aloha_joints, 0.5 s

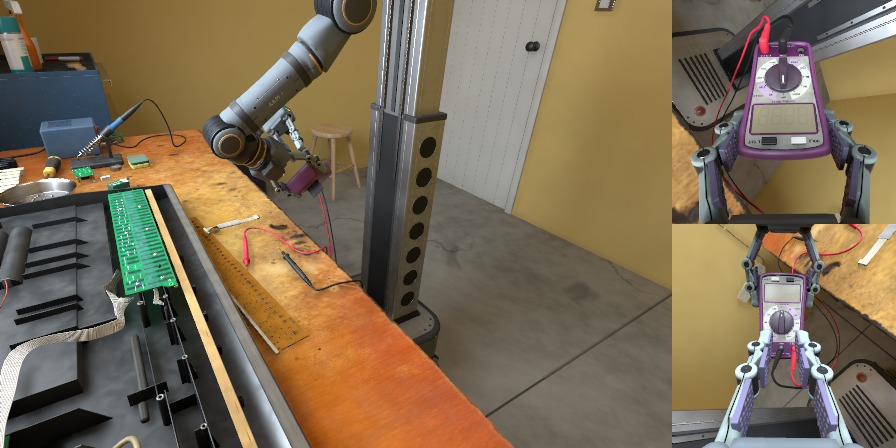R joints -25 -1 80 71 -74 -67, 235 -5 870, 5 91 -40, 57 -36 -74, 24. L joints 22 -8 29 5 -105 78, 256 109 836, -81 -11 -57, -57 35 74, 75. Torso joints 930. Camera 634 858 1178, -46 -75 -48, -86 51 2
[0.388, -0.138, 0.503, 0.085, -1.835, 1.364, 0.71, -0.430, -0.010, 1.403, 1.236, -1.299, -1.178, 0.23, 0.930]

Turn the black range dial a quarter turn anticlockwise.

[0.390, -0.137, 0.500, 0.087, -1.837, 1.362, 0.62, -0.418, -0.051, 1.367, 1.202, -1.283, -1.198, 0.23, 0.930]
